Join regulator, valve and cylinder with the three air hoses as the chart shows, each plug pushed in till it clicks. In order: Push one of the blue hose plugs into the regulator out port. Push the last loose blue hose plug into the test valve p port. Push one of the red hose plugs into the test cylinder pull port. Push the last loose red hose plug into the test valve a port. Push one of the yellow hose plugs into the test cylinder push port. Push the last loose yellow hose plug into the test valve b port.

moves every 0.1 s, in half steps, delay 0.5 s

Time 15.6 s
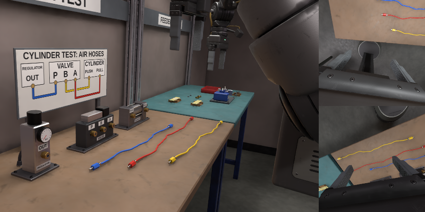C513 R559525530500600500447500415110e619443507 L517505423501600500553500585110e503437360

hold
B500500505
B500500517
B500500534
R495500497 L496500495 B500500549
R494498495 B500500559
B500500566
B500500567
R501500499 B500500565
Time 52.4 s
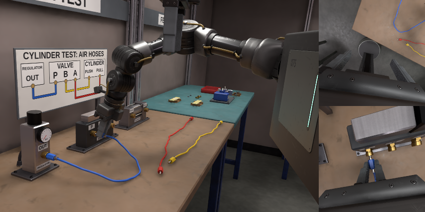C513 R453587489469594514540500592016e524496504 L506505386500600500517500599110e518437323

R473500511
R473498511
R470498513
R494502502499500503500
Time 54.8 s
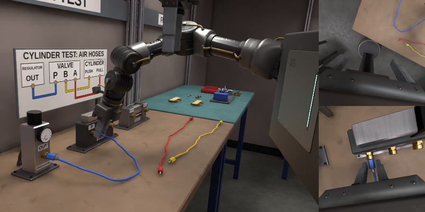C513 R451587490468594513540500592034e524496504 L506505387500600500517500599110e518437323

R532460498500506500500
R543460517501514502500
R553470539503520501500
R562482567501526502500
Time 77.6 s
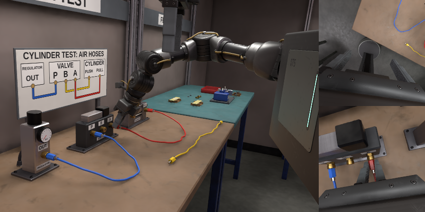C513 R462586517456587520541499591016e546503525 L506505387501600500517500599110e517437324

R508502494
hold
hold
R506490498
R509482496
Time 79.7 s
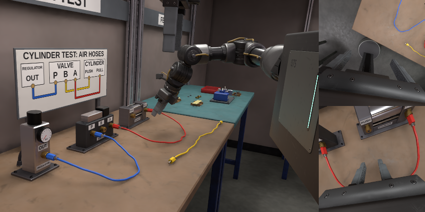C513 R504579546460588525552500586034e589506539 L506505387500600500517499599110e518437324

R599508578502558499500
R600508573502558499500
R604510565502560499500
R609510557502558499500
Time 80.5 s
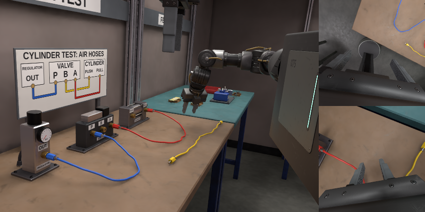C513 R548583584492588547599500516041e611515539 L506505387500600500517500599110e518437324

R592518529502548499500e508486502
R571520522502538499500e499494503
R543516514502524499500
R523514509500512500500
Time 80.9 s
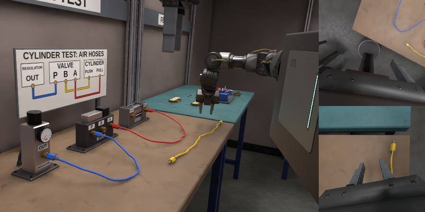C513 R572587594512588546597500475041e617516538 L506505387500600500517500599110e517436324

R512506504
hold
R502498499502500499500
hold
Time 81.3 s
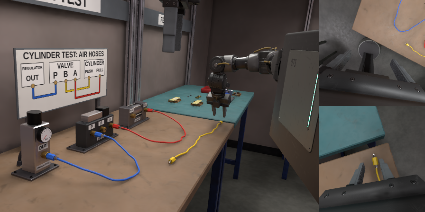C513 R587590599524588542587500451041e617514537 L506505387500600500517499599110e517437324

hold
R499510498500498500500
R495520496502496499495
R497530495502494499500
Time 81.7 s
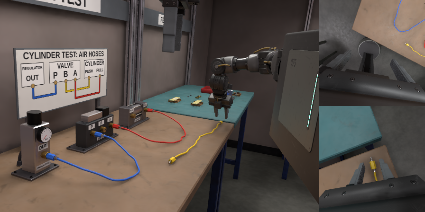C513 R589591600525588541585500448041e617514537 L506505387500600500517500599110e517437324

R495532496502492499497
R498526497
R498518497
R499510498
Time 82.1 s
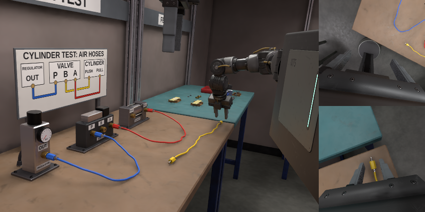C513 R589594600525587542586500449037e617514538 L506505387500600500517500599110e517437324

hold
hold
R500498500501500502467
hold
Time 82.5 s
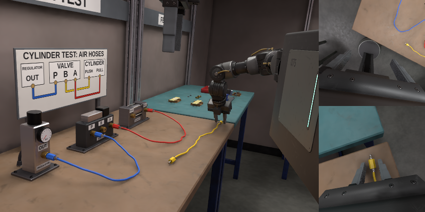C513 R588599599524587543588500452034e617514538 L506505387500600500517500599110e517437324

R500498500500500500500
hold
hold
hold
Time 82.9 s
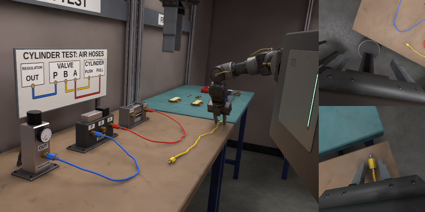C513 R588600599524587544588500452034e617514538 L506505387500600500517500599110e517437324

hold
hold
R502492499500498500500
R502480499500496500500
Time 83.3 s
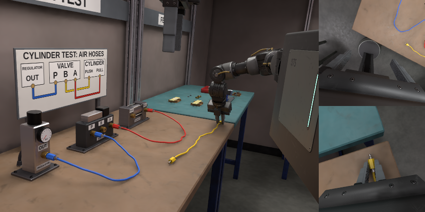C513 R588599599524587544588500452016e617514538 L506505387500600500517500599110e517437324

R498464501500490500500
R494450499500484500500
R481446493500472500500
R463446484500464500500
R436454473500456500500e515482494 Le500500500
R412466463500454500500e494476499
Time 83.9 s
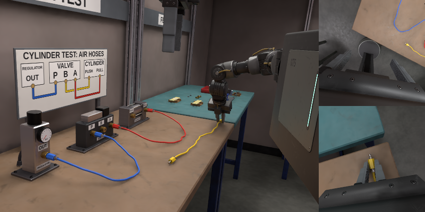C513 R588597599523587544589500454016e618514537 L506505387500600500517500599110e517437324

R391480453500452500500e477484508
R378488448500454500500e462498511
R377490446500454500500e456506513
R379488446500454500500
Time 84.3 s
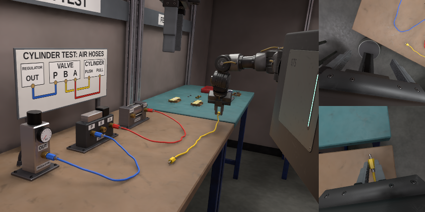C513 R580585596511587548598500478016e625512535 L506505387500600500517500599110e517437324

R383490444498454501500
R384496443498454501500
R383502441500454500500
R381508435500454500500
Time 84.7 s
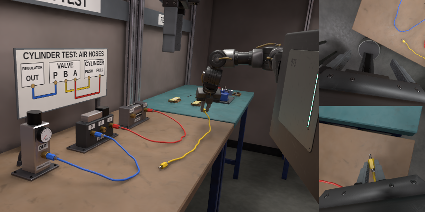C513 R557581585495587550599499512016e618511537 L506505387500600500517500599110e517437324

R379508435499454503500
R378508438498452501500
R384508443500452500500
R395512448500452500500
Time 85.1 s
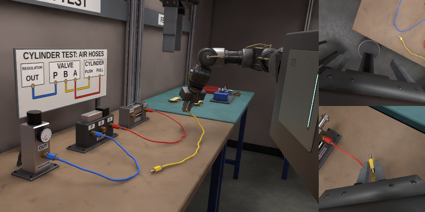C513 R535580575480587546592500540016e610512539 L506505387500600500517500599110e517437324

R410514464501456502500
R424512481499458503500e459504496
R440512497498466501500
R454510507500476500500
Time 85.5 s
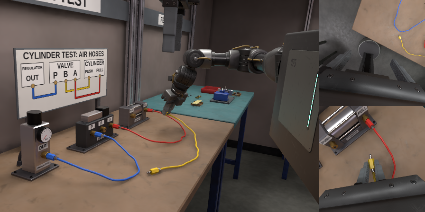C513 R507583560465587535570500572016e592515540 L506505387500600500517500599110e517437324

R471510507500488500500
R483506507501494502500
R493502504
hold
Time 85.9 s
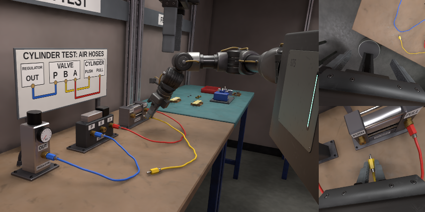C513 R491585555456587523546500589016e582516539 L506505387500600500517500599110e517437324

hold
hold
hold
R498498504
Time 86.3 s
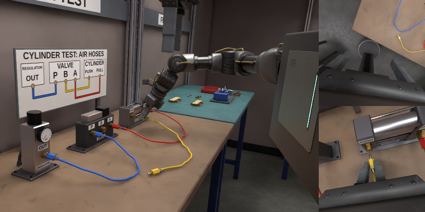C513 R486587556454587520540500592016e579517538 L506505387500600500517500599110e517437324

R494496506
R490496507
R489498505
R488500503
R491500504
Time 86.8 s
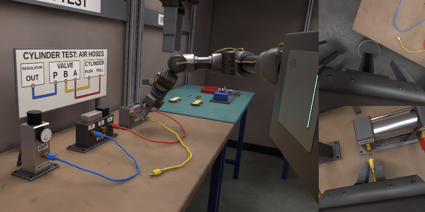C513 R486587556454587520540500592016e578517538 L506505387500600500517500599110e517437324

R491500504
R487500506
R483500507
R483500507
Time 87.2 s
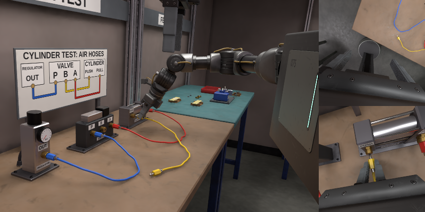C513 R484587557454587520540500592016e576517538 L506505387500600500517500599110e517437324

R483500507
R480500509
R476502511
R476502511
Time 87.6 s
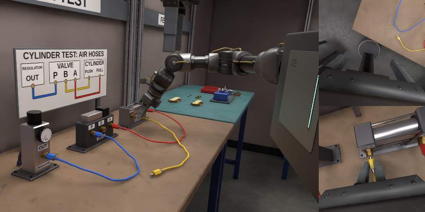C513 R483587558455587520540500592016e574518537 L507505387500600500517500599110e517437324

R497502502500500500500
R497502502501500502500
hold
hold
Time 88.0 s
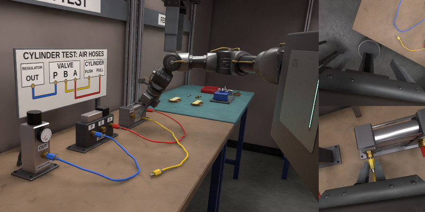C513 R481587558456587519540500592016e571518536 L507505387500600500517499599110e517437324

hold
R497502502
R497502502501500504500
R502502499
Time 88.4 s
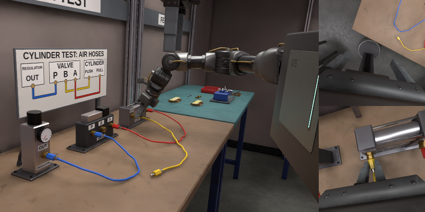C513 R481587558456588519540500592016e572518537 L506505387500600500517500599110e517437324

R509502496
R511500495
hold
L503498498
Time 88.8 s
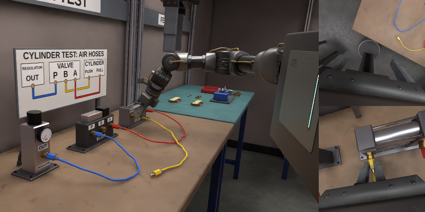C513 R481587558456588519540500592016e572518537 L506505387500600500517500599110e517437324

R511500495
hold
R509500496499500498518
hold
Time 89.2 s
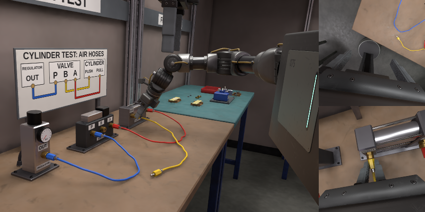C513 R481587558454586520540500592016e574518537 L506505387501600500517500599110e517437324

R508498497
R499496498
R498494497
R506486494
R517472489500498500500
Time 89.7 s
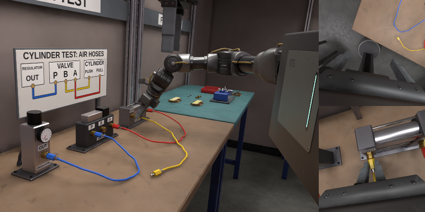C513 R482587558454586520540500591023e575518537 L506505387501600500517500599110e517437324

R526462478500494500500
R528458459500486500500
R523466434499478498500
R520480409499470498500 L499500498
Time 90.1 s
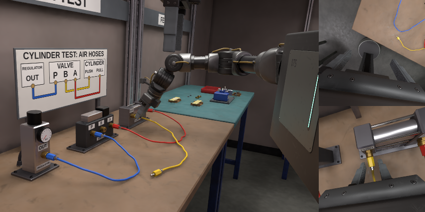C513 R483586558454587520540500591034e575518537 L506505387500600500517500599110e517437324

R519496386499464498500
R521506370500462500500
R521504363500460500500
R519502364499460498504
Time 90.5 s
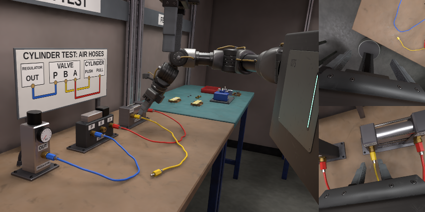C513 R488578552453586517534500594034e582515539 L506505387500600500517500599110e517437324

R517504365499460498500 L500500500
R517508365499458498506e474500498
R519508364499458498500e462498494
R517506365499460498500
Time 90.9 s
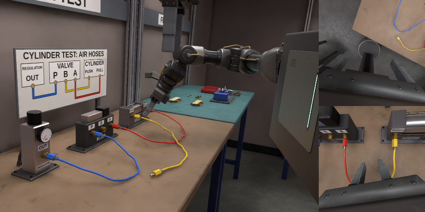C513 R492577528450587505510500600034e585515539 L506505387501600500517500599110e517437324

R514506363499460498500
R512506361499460498500
R516508363499460498500
R519514374498460501505e423512472
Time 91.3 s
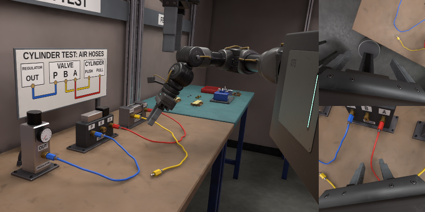C513 R496578500451587491481499598040e580515539 L506505387501600500517500599110e517437324

R518524387498462501500e428514472
R515534408499464498500e438524472 L502500499
R510542433499470498497
R505538461500478500500
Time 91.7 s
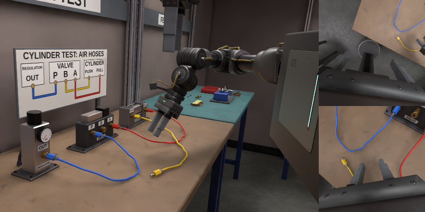C513 R499579476456587480457499590040e569516536 L506505387500600500517500599110e517437324

R504530478500486500500
R503520491
hold
hold
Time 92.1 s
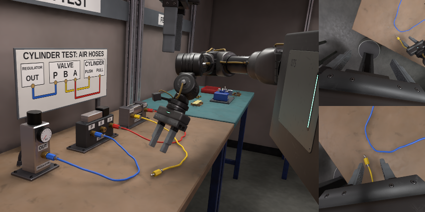C513 R503584452463587468434500575045e554520530 L506505387500600500517500599110e517437324

hold
hold
hold
R498500501
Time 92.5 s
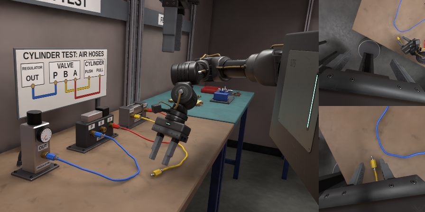C513 R504591446467587464426500568042e551526527 L506505387500600500517500599110e517437324

hold
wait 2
R500510500
R498522501498500501495
R498532501
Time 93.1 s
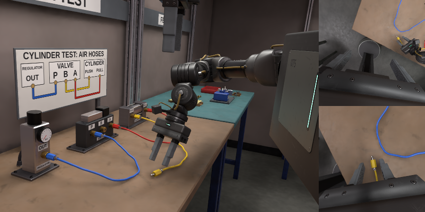C513 R504591446467587464427500568042e551526527 L506505387500600500517500599110e517437324

R498536501498500501491
R498530501
R498520501
R500508500
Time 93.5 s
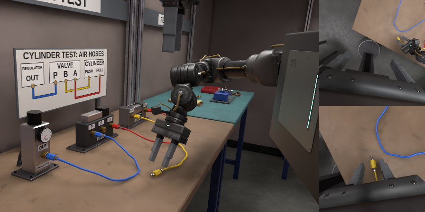C513 R504592446467587464426500568042e551526527 L506505387500600500517500599110e517437324

hold
hold
R500500500500500500467
hold
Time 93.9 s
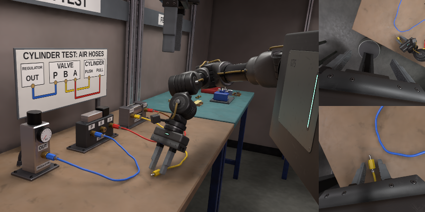C513 R504599447466587463426500568033e553531527 L506505387500600500517500599110e517437324

hold
hold
hold
hold
R502492499
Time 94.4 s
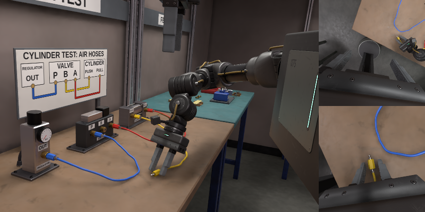C513 R504599447466587463426500568025e553532527 L506505387500600500517500599110e517437324

R502482499500502500500
R500466500500510500500
R498452504500520500500
R488444515500532500500
R477442530500540500500
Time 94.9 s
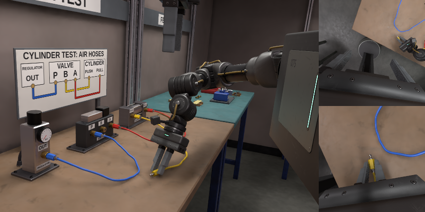C513 R504599447466587463426500568016e553532527 L506505387500600500517500599110e517437324

R462450557500546500500
R451462584500550500500e515458512
R439474602500552500500
R431482609502550499500
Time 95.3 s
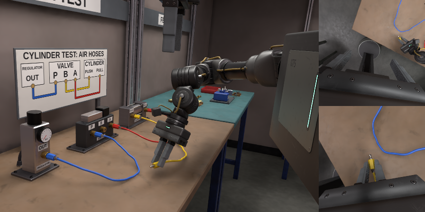C513 R503590448461586468436500577016e551526527 L506505387500600500517500599110e517437324

R425492611502550499500
R424502609501550502500
R429508606501550502500
R435512600503550501500
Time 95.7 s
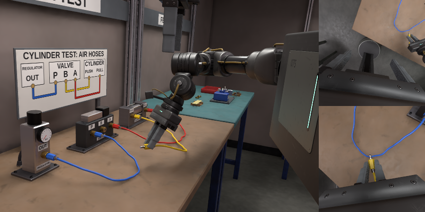C513 R493582463453587483467501594016e553518529 L506505387500600500517500599110e518437324

R441516584503548501500
R444518564503546501500
R453516541503536501500
R464514525501526502500
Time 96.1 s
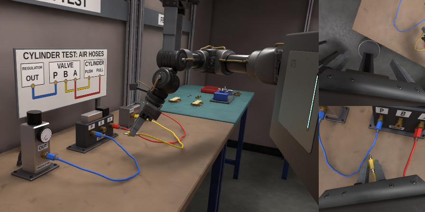C513 R477581486450587500502501600016e553517530 L506505387500600500517500599110e518437324

R476510511500516500500
R486506505
hold
R499502498
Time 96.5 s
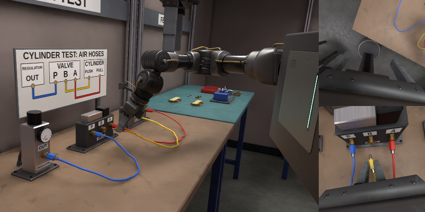C513 R465584500453587516533500594016e546518525 L506505387500600500517500599110e518437324

hold
hold
hold
R497500499
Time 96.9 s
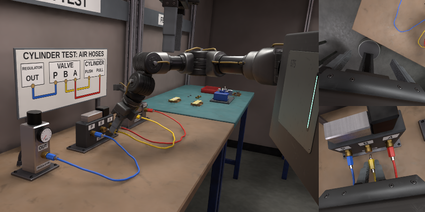C513 R462586502454587520540500592016e542519523 L506505387500600500517500599110e518437324

R494500502
R489502502e494496494
R488502503e492494496 Le498498501
R489500505501502502500
R492500506
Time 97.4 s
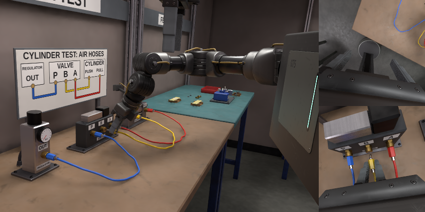C513 R461586502454587519540500592016e542519523 L506505387500600500517500599110e518437324

R489498505
R487498506
R486498507
R485500506
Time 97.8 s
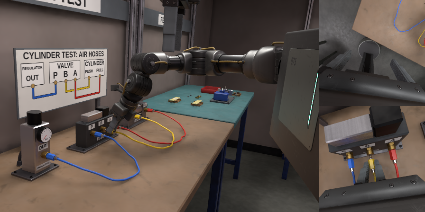C513 R459587502454587520540500592016e541519522 L506505387500600500517500599110e517436324

R483500507501500502500
R480500509
R476500511
R476500511
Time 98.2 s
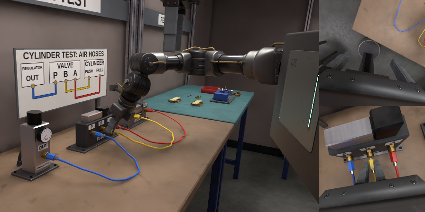C513 R458586503455587520540500592016e540519521 L506505387500600500517500599110e517437324

R475500510
R470500513
R495506503500500500500
hold
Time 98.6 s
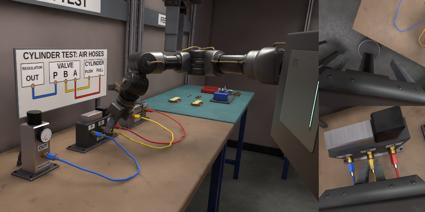C513 R457586504455587520540500592016e539519520 L507505387500600500517499599110e517437324

hold
hold
hold
hold
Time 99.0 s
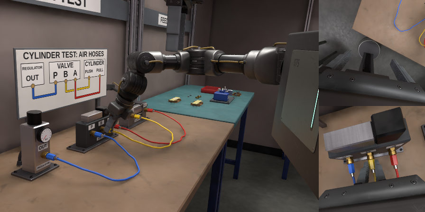C513 R456586504457588519540500592017e538518520 L508505386500600501517499599110e517437324

R502506499
R507506496
R509506496 L498500501
hold
